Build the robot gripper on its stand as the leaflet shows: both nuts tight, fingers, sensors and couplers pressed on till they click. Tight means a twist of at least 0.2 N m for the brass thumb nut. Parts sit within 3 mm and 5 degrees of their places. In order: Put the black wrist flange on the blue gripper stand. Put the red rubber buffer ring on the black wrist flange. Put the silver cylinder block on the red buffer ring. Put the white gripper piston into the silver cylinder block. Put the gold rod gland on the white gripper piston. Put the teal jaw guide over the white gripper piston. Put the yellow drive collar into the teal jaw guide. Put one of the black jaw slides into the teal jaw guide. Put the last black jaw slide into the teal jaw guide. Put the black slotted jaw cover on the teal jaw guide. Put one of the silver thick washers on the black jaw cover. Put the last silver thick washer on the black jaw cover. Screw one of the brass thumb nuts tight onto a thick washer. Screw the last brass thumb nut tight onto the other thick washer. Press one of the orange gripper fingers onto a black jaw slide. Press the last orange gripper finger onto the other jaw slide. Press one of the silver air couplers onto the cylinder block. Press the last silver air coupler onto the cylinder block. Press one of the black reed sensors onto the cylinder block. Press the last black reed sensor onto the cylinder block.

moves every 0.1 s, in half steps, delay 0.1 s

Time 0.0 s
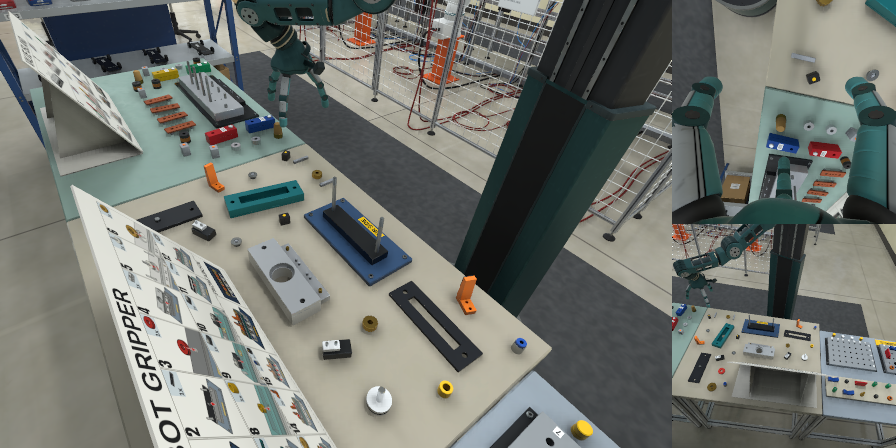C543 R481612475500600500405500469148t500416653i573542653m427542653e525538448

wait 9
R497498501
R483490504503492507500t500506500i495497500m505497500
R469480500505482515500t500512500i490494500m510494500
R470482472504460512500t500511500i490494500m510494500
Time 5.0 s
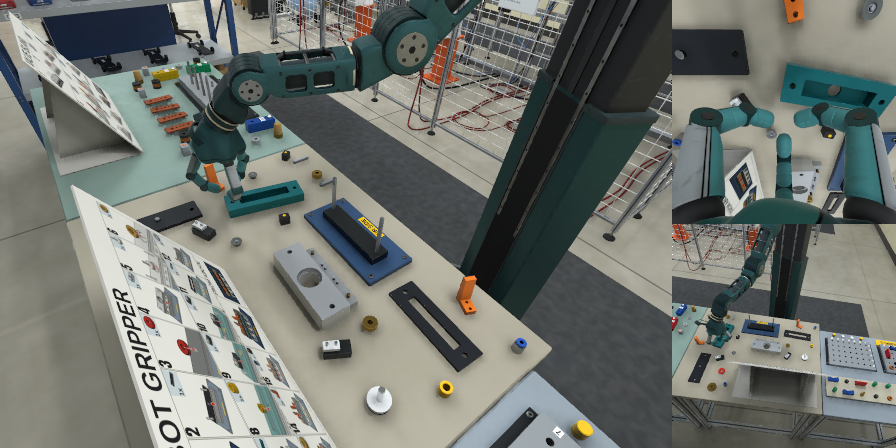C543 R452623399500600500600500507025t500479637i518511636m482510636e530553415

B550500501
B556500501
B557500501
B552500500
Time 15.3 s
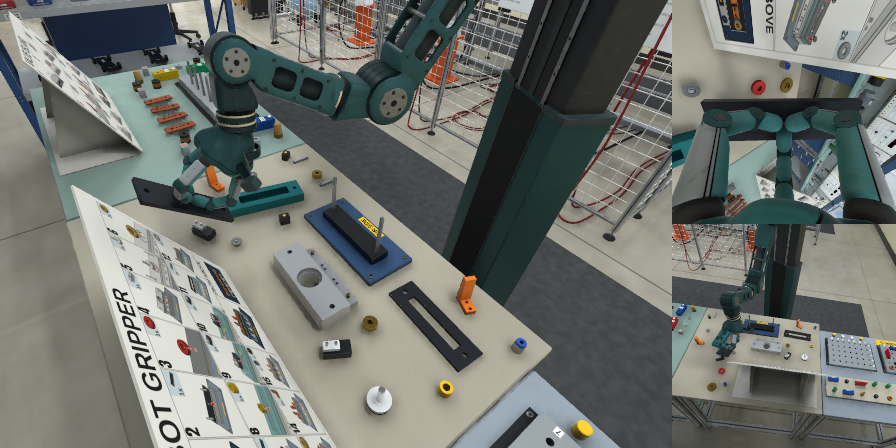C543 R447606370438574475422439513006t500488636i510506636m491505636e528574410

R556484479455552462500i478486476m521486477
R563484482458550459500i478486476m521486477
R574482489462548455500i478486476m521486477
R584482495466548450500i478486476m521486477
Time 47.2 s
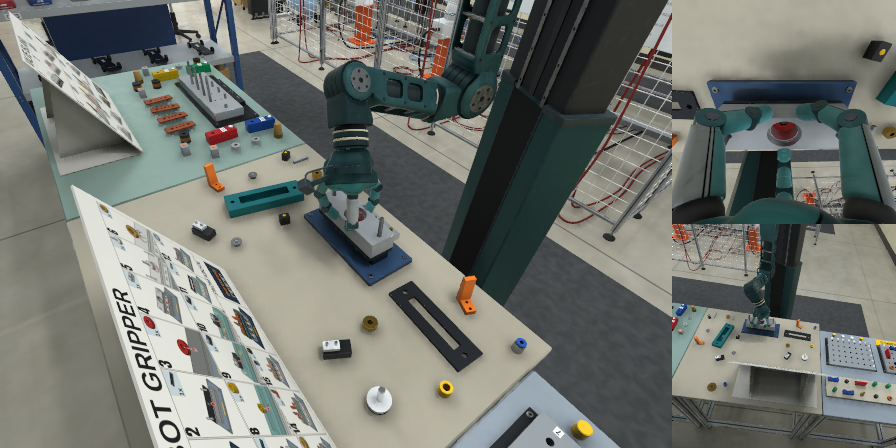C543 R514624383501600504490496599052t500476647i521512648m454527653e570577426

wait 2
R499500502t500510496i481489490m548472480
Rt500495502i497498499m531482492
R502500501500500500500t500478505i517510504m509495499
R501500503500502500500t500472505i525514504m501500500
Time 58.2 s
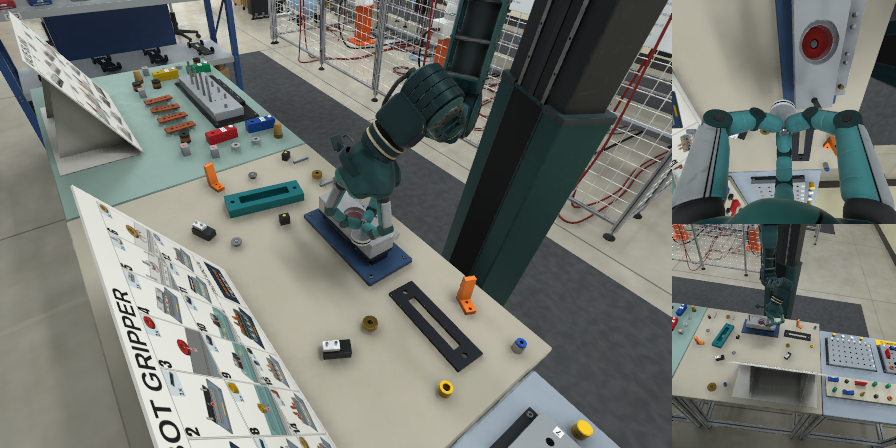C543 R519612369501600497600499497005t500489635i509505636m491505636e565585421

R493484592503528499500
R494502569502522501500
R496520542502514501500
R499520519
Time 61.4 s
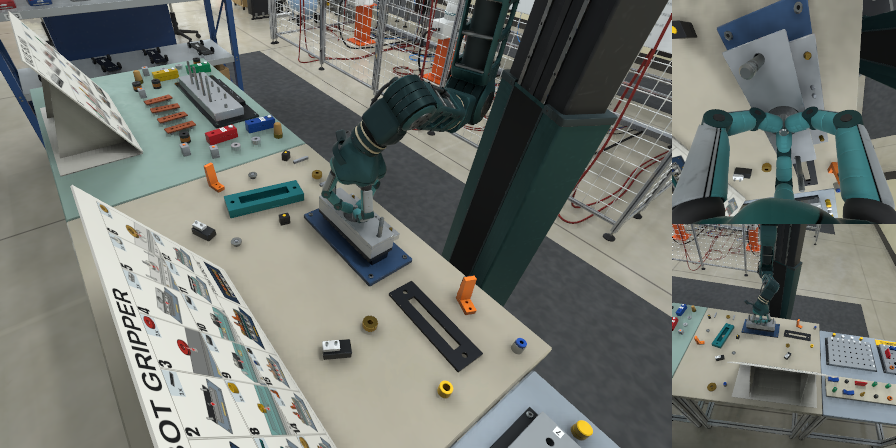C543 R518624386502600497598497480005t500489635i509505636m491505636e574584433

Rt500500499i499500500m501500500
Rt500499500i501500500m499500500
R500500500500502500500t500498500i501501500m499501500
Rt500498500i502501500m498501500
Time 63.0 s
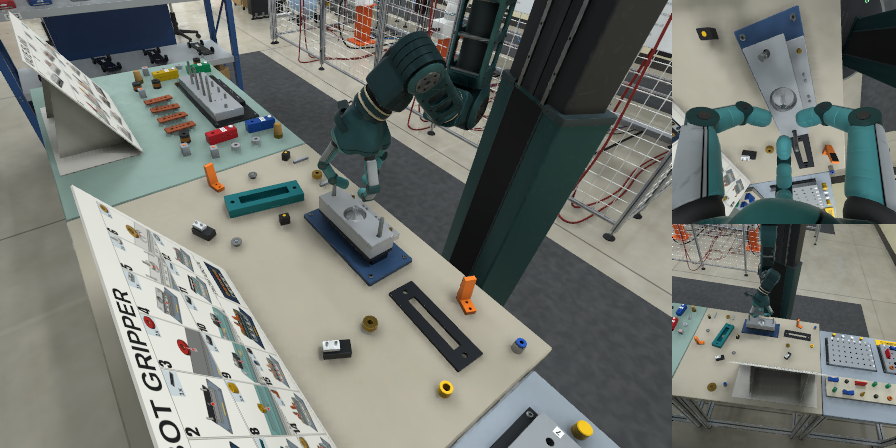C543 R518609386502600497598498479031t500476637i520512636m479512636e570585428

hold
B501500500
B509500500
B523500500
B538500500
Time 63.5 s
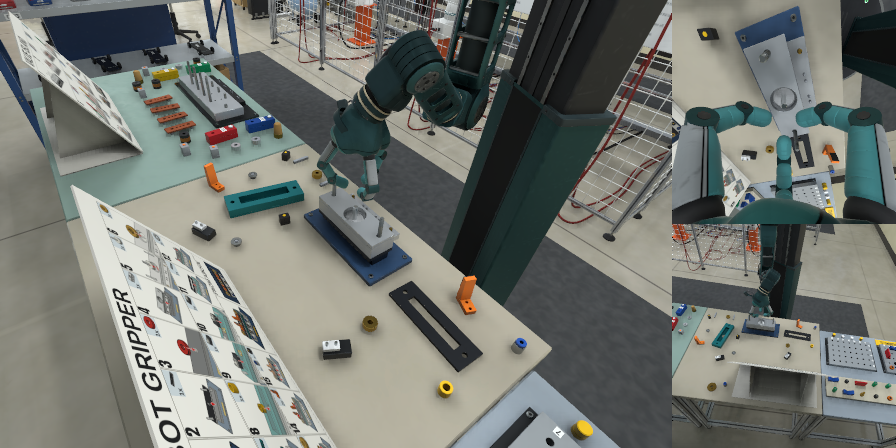C543 R516609386501600497598498479031t500476637i520512636m479512636e566585427

B548500500
B552500500
B551500500
B542500500
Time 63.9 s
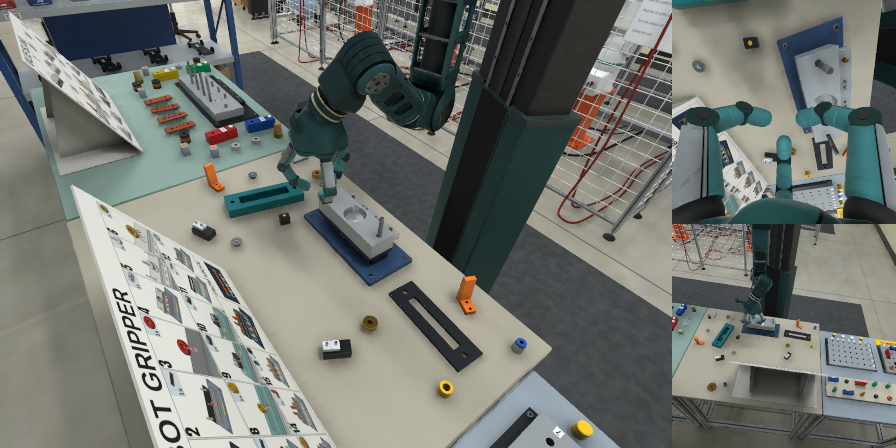C543 R494609383502600497598497479031t500476637i520512636m479512636e544585424

B529500500
B513500500
hold
hold
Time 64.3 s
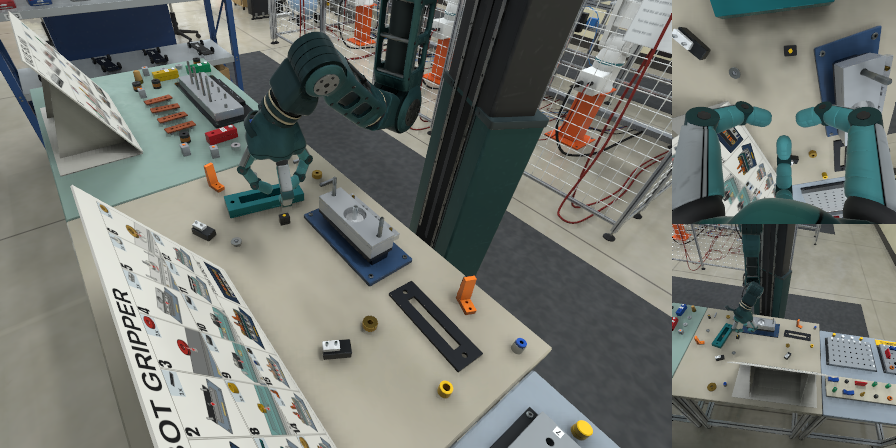C543 R483610381503600497598497479031t500476637i520512636m479512636e536585423

hold
hold
hold
R468500509500506500500
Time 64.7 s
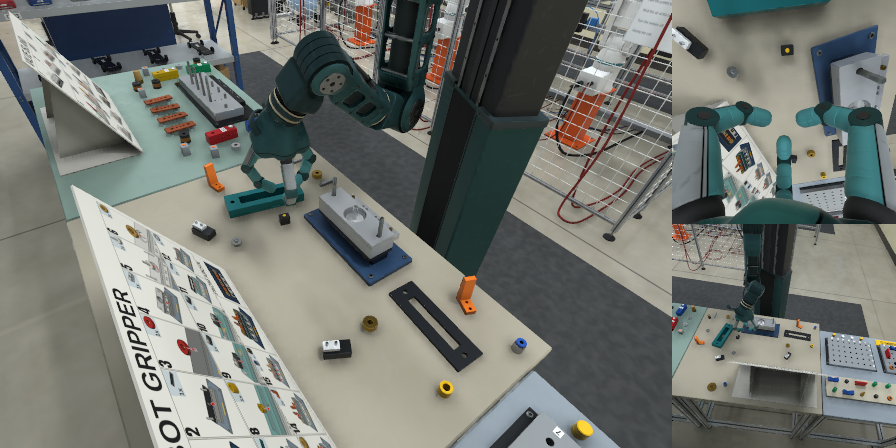C543 R484609381502600497598498479031t500476637i520512636m479512636e537585423

R439500518500510500500
R414500521501512498500
R396500516502510501500
R386500506
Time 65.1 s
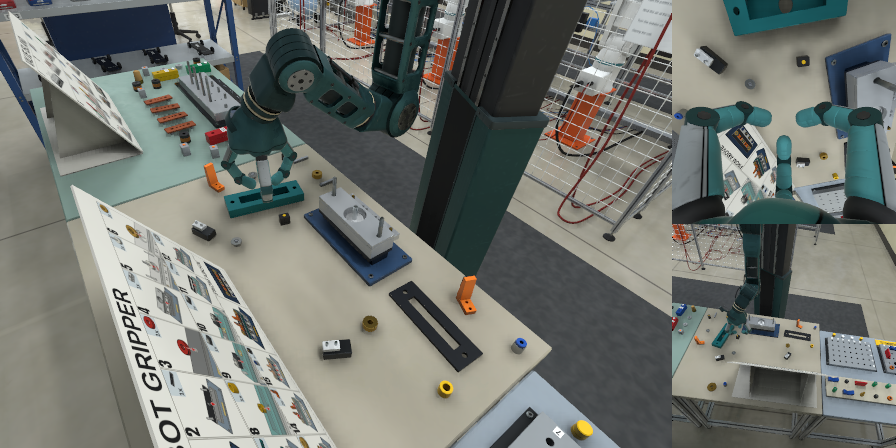C543 R470609385503600497596497472031t500476637i520512636m479512636e528585415

R383500496501498503500
R385500486501494503500
R389500477501490503500
R392506467501486503500
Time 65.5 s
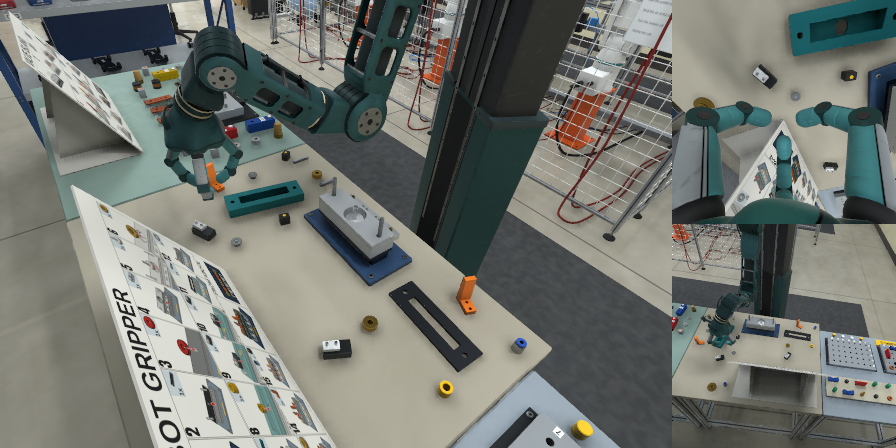C543 R444610383503600498596497474031t500476637i520512636m479512636e509580407

R395516462501484503500
R401530456500482504500
R414542452500480504500
R431554446500478504500
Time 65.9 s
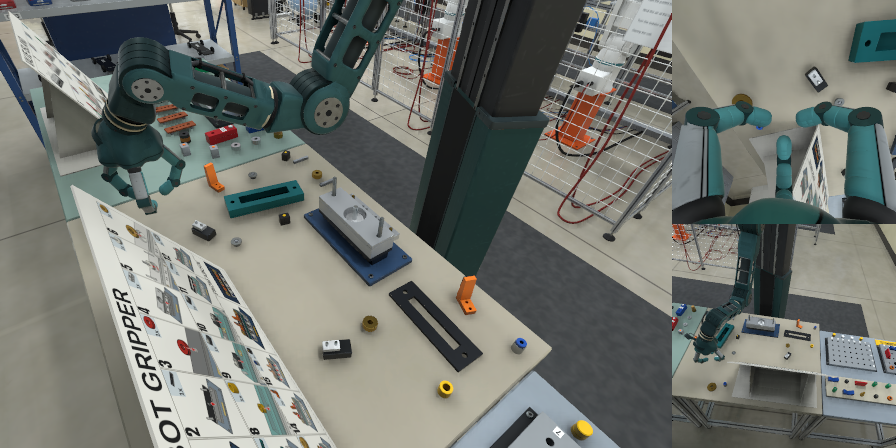C543 R422614375502600500599498486031t500476637i521512636m479512636e494572400

R446562446500478504500
R457562450499480504500
R466558456499484504500
R480548470499490502500
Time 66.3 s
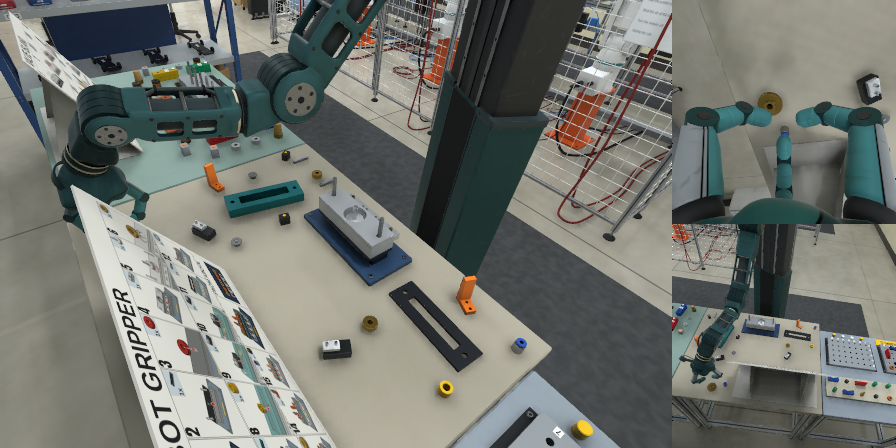C543 R410627365501600500600499501031t500476637i521512636m479512636e484564394

R490534481499494502500
R496522490
R500510496499498502500
R501504498
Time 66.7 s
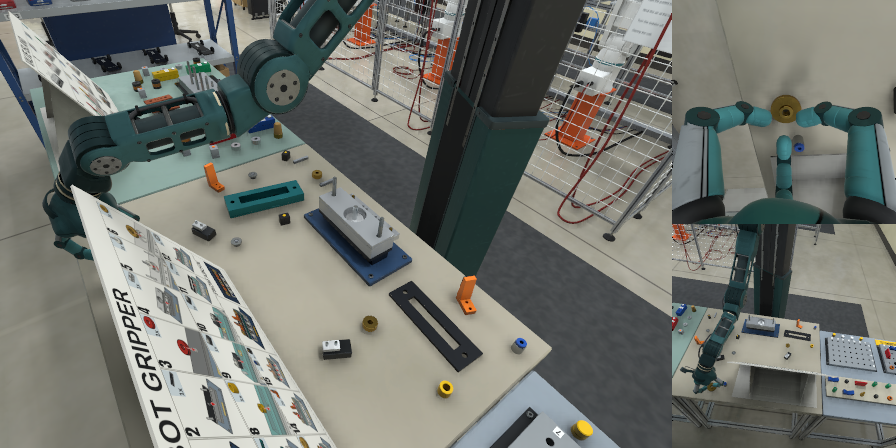C543 R408634362501600500600499505031t500476637i521512636m479512636e482561392

R501502498
hold
hold
hold
R504516501
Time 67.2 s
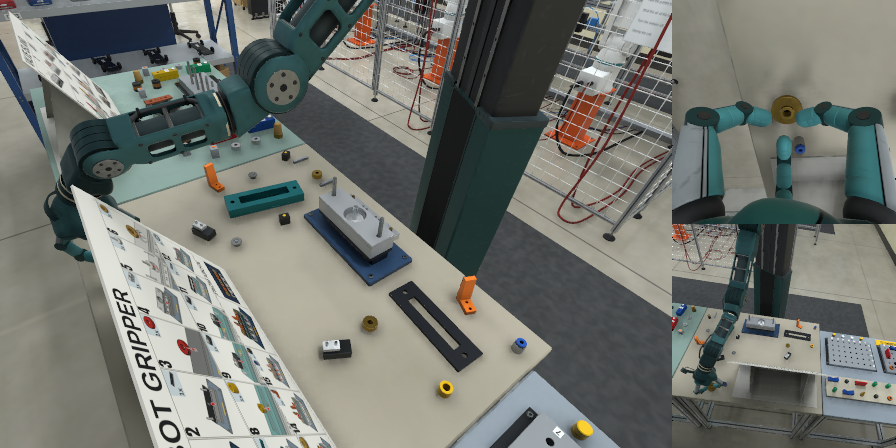C543 R408634361500600500600500505031t500476637i521512636m479512636e482561392

R507530503499500502500
R506532502
R502526501
R498514499
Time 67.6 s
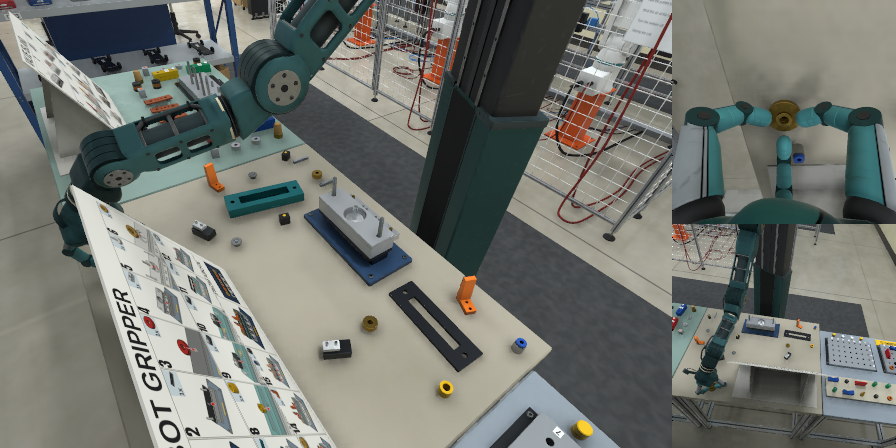C543 R409640362500600500600500505031t500476637i521512636m479512636e481560392

hold
hold
hold
R501500503500498500500t500506500i496498500m505497500
Rt500512500i491495500m509495500
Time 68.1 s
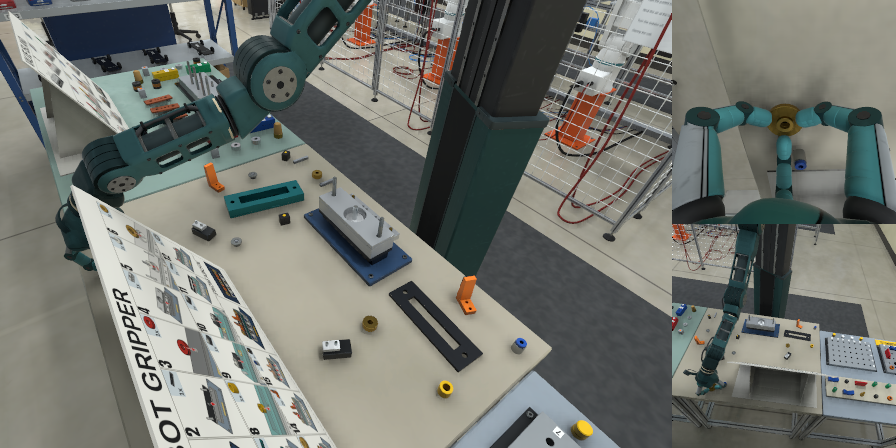C543 R408641361500600500600500505031t500476636i520512636m480512636e481560392

R501500503t500502499i498499499m502499499
Rt500504497i494496496m506497496
Rt500502498i496498497m504498497
Rt500504499i495497498m505497498
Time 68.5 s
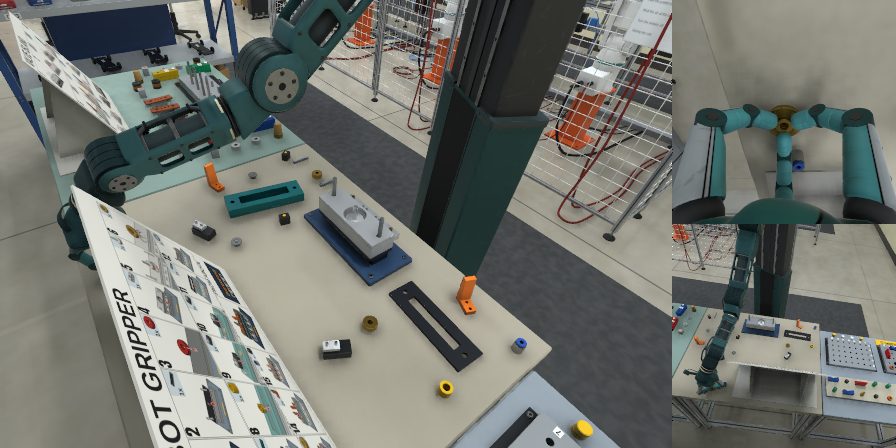C543 R409641362500600500600500506016t500483635i514508634m486508634e481560392

hold
Rt500503499i496498498m504498498
Ri495497497m505497497
Rt500504498m506497496
R500502500i494497496
R500500500i493496496m507496496
R500494500t500504497m507496495
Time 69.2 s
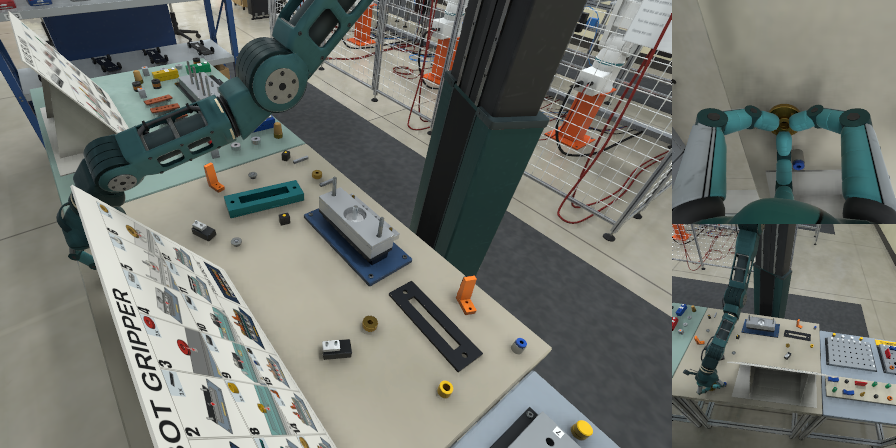C543 R409641362499600500600501506014t500485635i514508635m487508635e481560392

R500484500t500505497i492496495m508496495
R500468500m508496494
R500462500i492495494
R500474500
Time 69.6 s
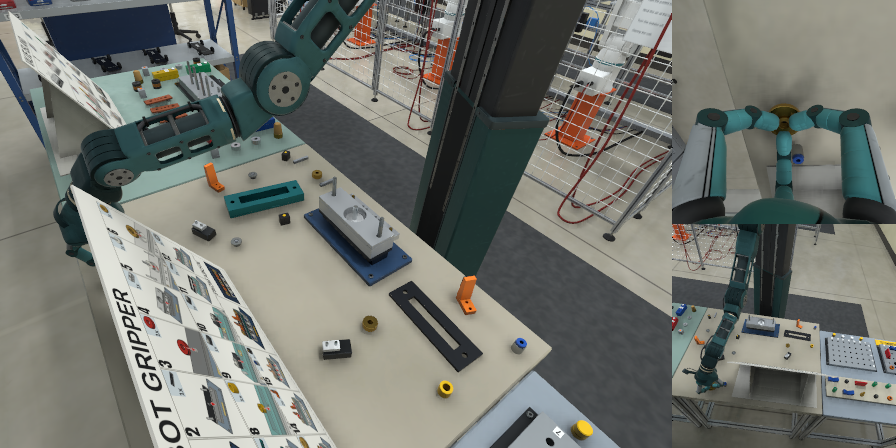C543 R409636362499600500600501506014t500485635i514508635m487508635e484563393

R500490500
hold
hold
R507488503500502500500
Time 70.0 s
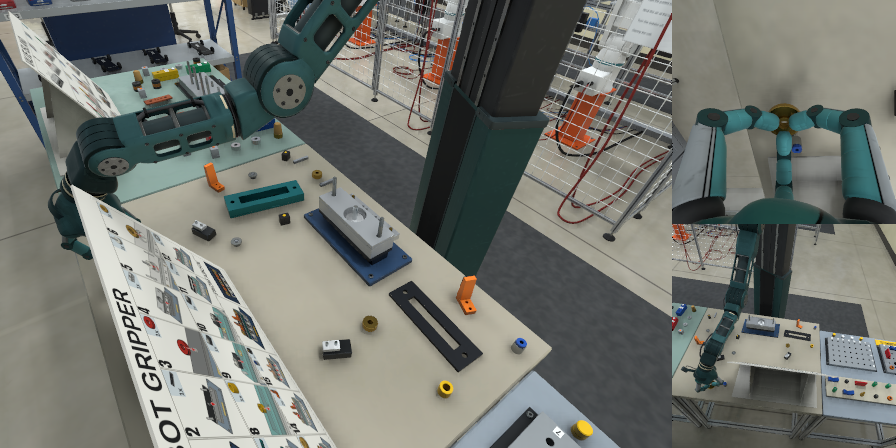C543 R409634362500600500600500506014t500485635i513508635m487508635e484563394

R516474504500504500500
R526454506500508500500
R536436508500510500500
R545422512501512498500
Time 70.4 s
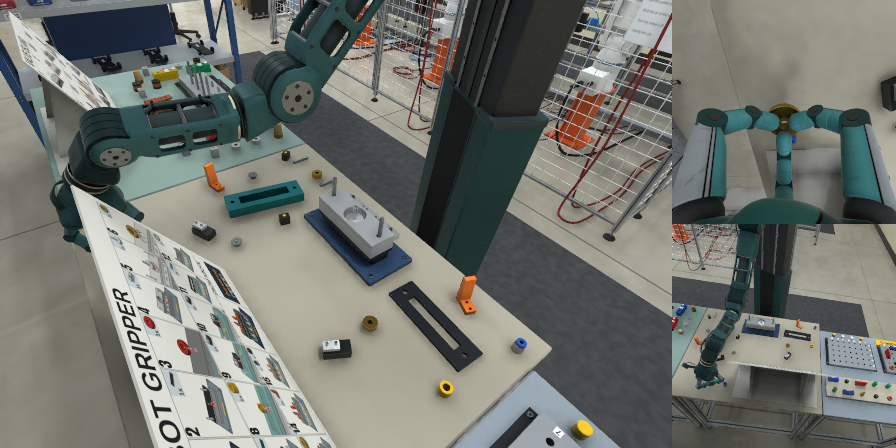C543 R413626363499600500600501502014t500485635i513508635m487508635e490568396

R555414514503514499500
R567418516503514499500
R581432520501514498500
R592454522501514498500
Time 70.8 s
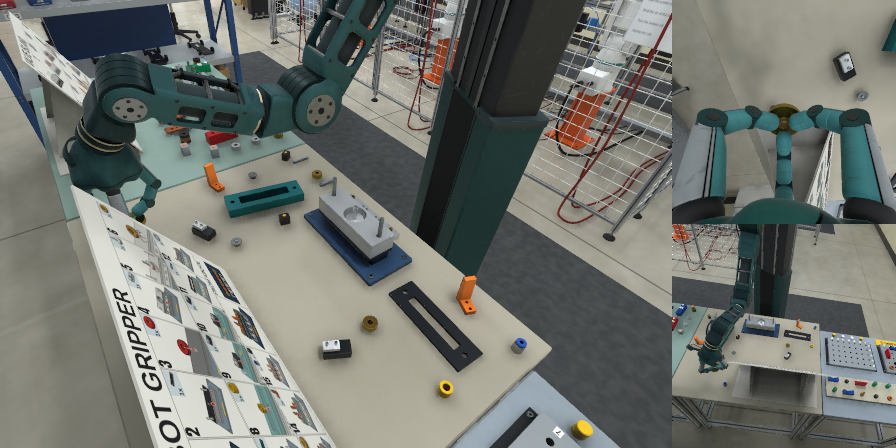C543 R426609366499600500600501492014t500485635i513508635m487508635e499574398

R600474525501512498500
R606488526503510499500
R608498526503510499500
R607502528501508498500
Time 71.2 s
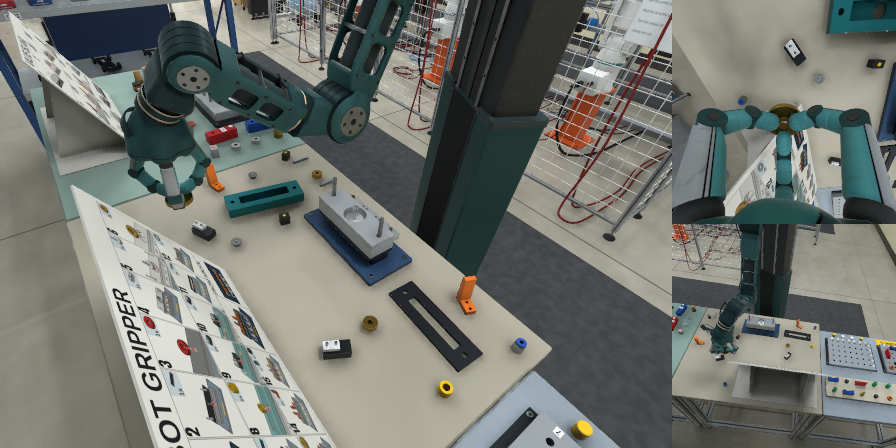C543 R448604372498600501599502483014t500485635i513508635m487508635e514581404

R605500527501506498500
R606500526
R604502525503502499500
R594502523
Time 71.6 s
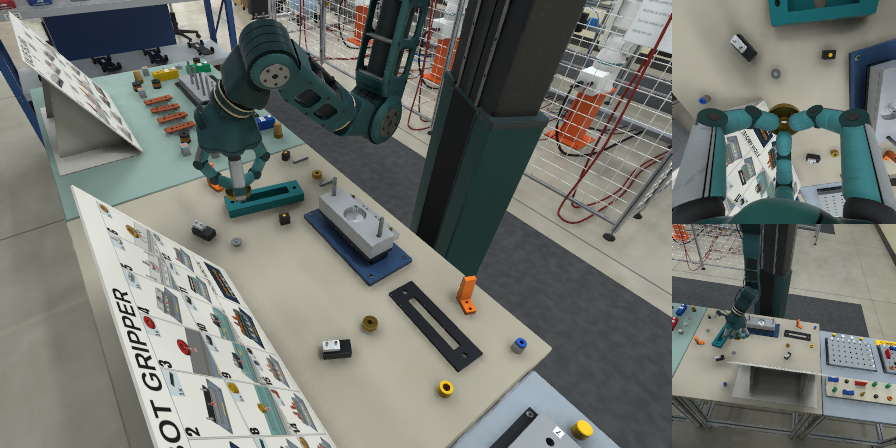C543 R471604378498600501598502479014t500485635i513508635m487508635e529585414

R574500519
R541500510
R514502503
hold
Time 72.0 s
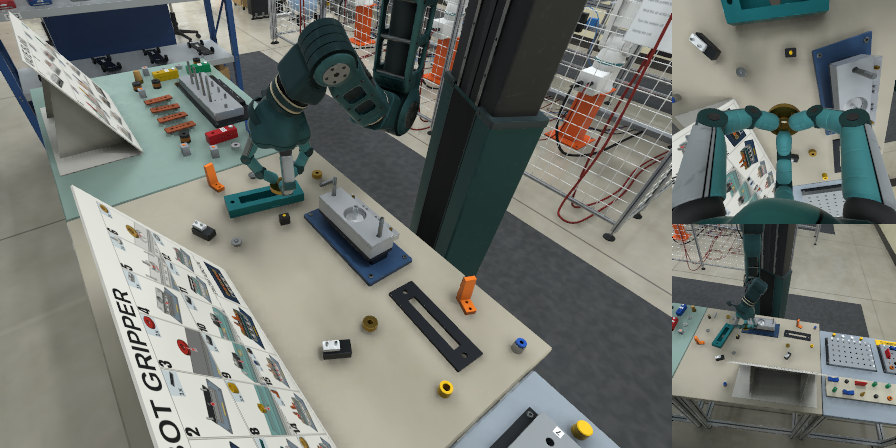C543 R485604381498600501598502479014t500485635i513508635m487508635e534585420

hold
R500498500501500498500 B499500500
R500498500 B491500500
B477500500
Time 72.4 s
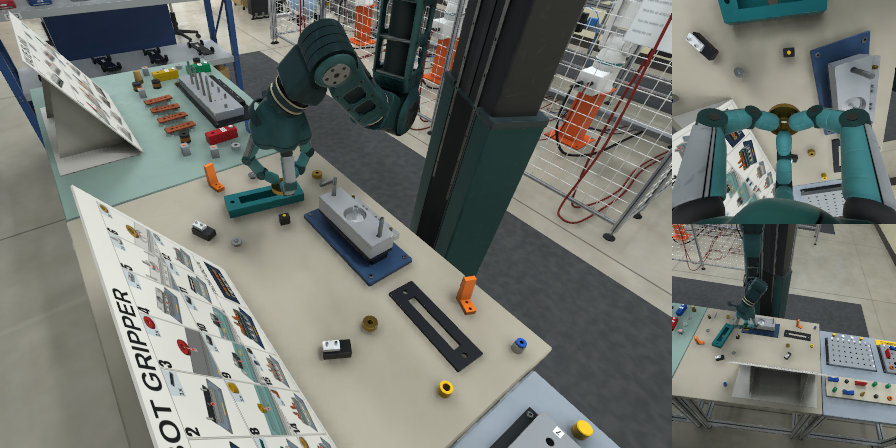C543 R485604381499600502598501479014t500485635i513508635m487508635e535585420

B462500500
R510496502499500502500i491496493m509496494 B452500500
B448500500
B450500500
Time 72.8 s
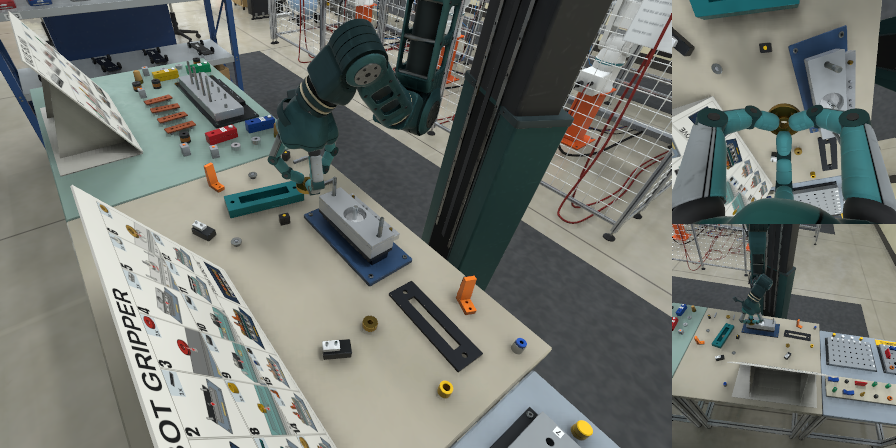C543 R502604383499600502598501479014t500485635i513508635m487508635e554585423

B459500500
B473500500
B488500500
hold
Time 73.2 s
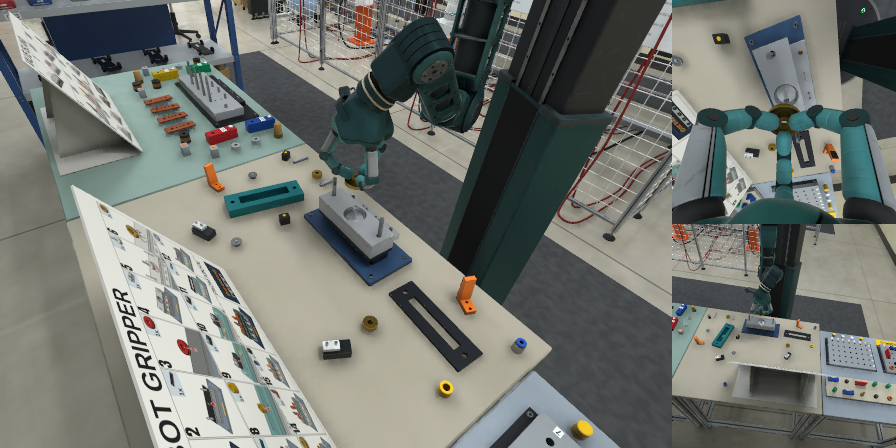C543 R518604386498600501598502479014t500485635i513508635m487508635e567585425

hold
R498500499
hold
hold
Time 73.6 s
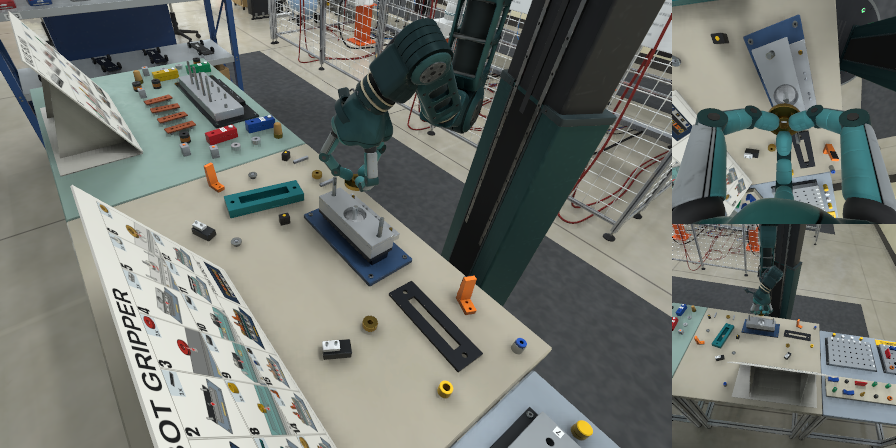C543 R517604386499600502598501479014t500485635i513508635m487508635e567585424

hold
hold
Ri491496493m509496494
Ri491496493m509496494
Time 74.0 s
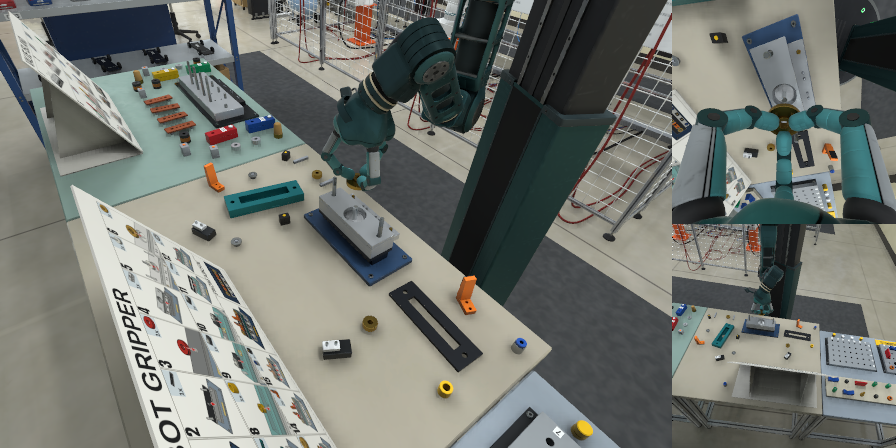C543 R517604386499600501598501479014t500485635i513508635m487508635e567585424

R502502501i491496493m509496494
R502524501i491496493m509496494
R502546501i491496493m509496494
R500546500499498502500i491496493m509496494
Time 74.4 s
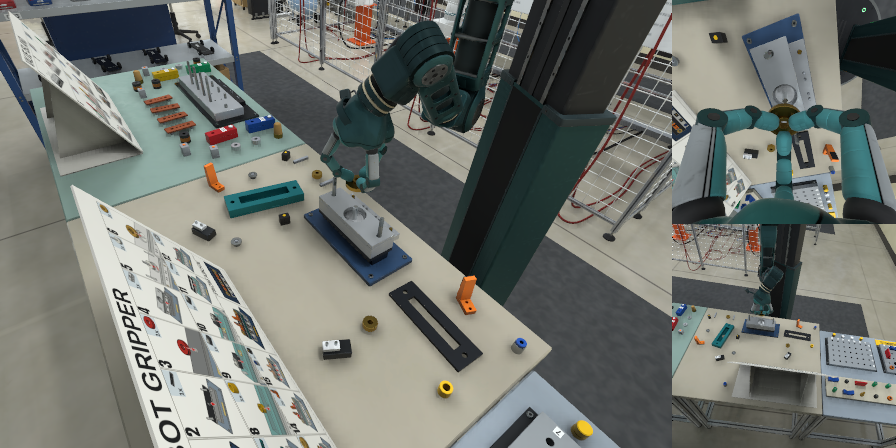C543 R518608386499600502598501479014t500485635i513508635m487508635e569585427

R500536500i491496493m509496494
R502524501i491496493m509496494
R502512501i491496493m509497494
Ri491496493m509497494
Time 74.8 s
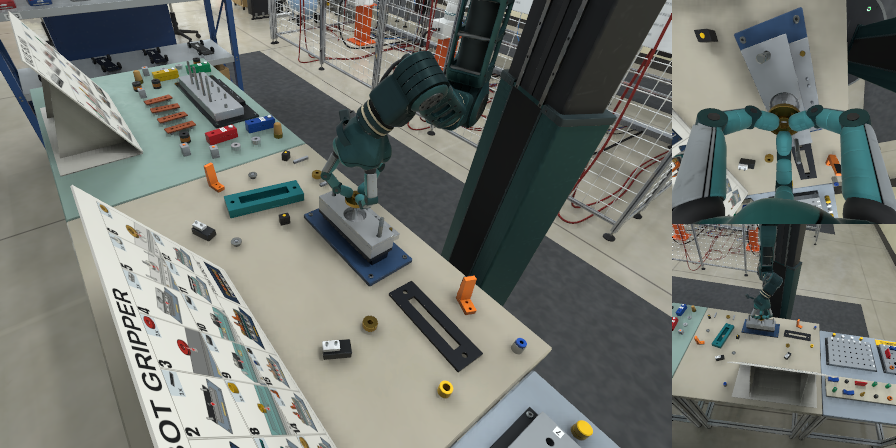C543 R518615386498600501598502480014t500485635i513508635m487508635e571585430

Ri491496493m509497494
Ri491496493m509497494
Ri491496493m509497494
R500500500i491496493m509497494
Ri491496493m509497494
Ri491496493m509497494
Ri491496493m509497494
Ri491496493m509497494
Ri491496493m509497494
R500500500i491496493m509497494
R500506500i491496493m509497494
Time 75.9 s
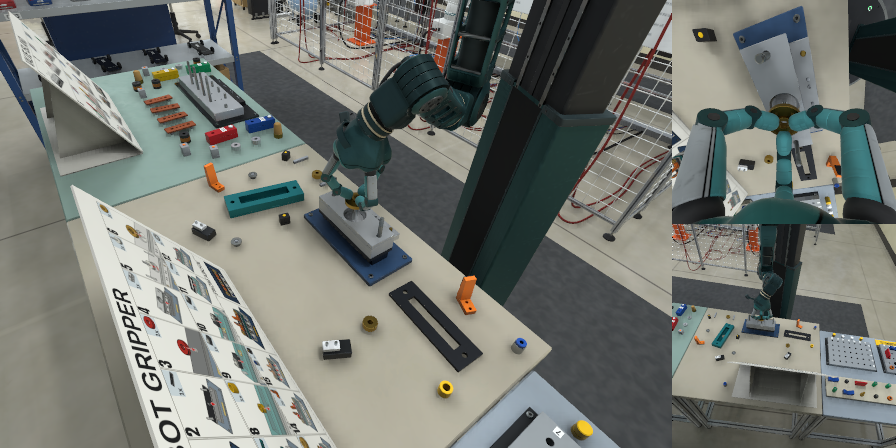C543 R518615386498600501598502480014t500485635i513508635m487508635e571585430

R500512500499502502500i491496493m509497494
R500512500i491496493m509497494
Ri491496493m509497494
R499504502i491496493m509497494
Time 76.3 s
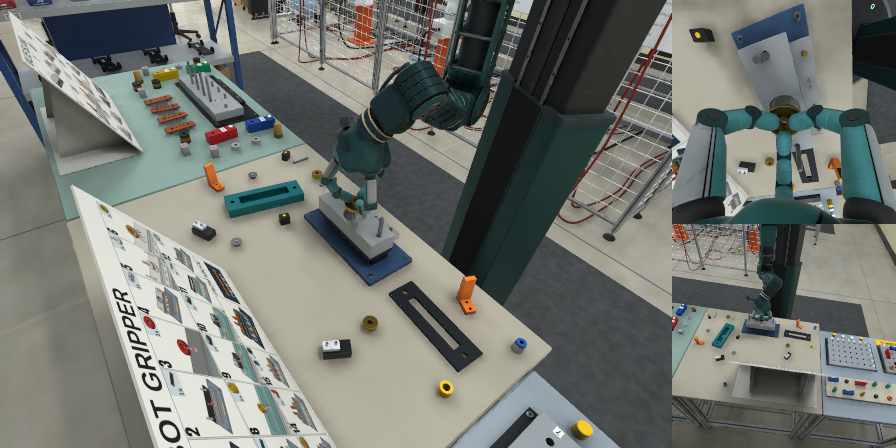C543 R518617386497600501598503479014t500485635i513508635m487508635e572585432

R499506502i491496493m509497494
R500508500i491496493m509497494
R500508500i491496493m509497494
R500516500i491496494m509497494
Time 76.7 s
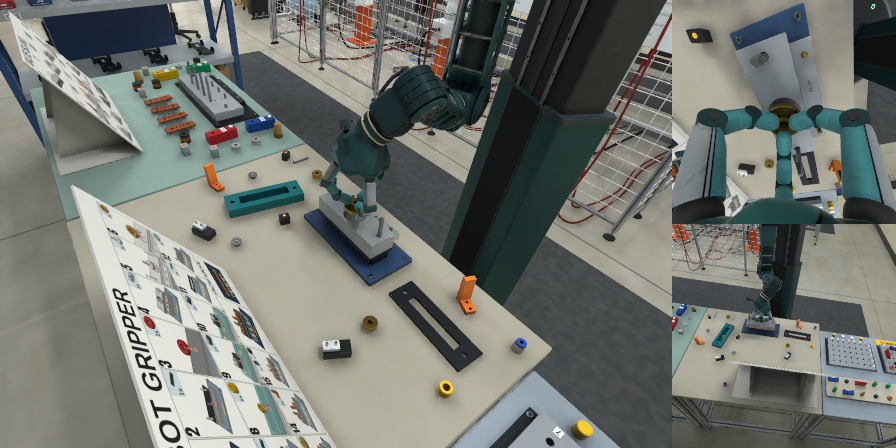C543 R518619386497600501598503479014t500485635i513508635m487508635e572585432

R500526500i491496494m509497494
R500526500i491496494m509497494
R500520500i491496493m509497494
R500510500i491496493m509497494
